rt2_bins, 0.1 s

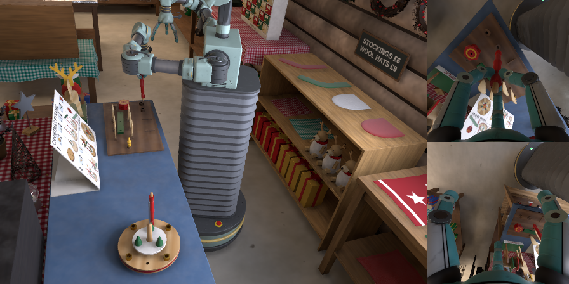R 335 -390 339, 0 0 -100, 0 100 0, 142, tips 0 -82 147, 71 41 147, -71 41 147. L 420 -70 233, 0 0 -100, -99 -17 0, 11, tips 0 10 145, 13 -8 146, -14 -8 146. Base. Camera 124 1620 1066, -6 -81 -59, -99 0 10

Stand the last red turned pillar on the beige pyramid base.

0 128 127 128 129 128 128 0 128 128 128 128 128 128 128 128 128 128 127 128 128 128 128 206 128 128 128 128 128 128 128 128 128 127 130 129
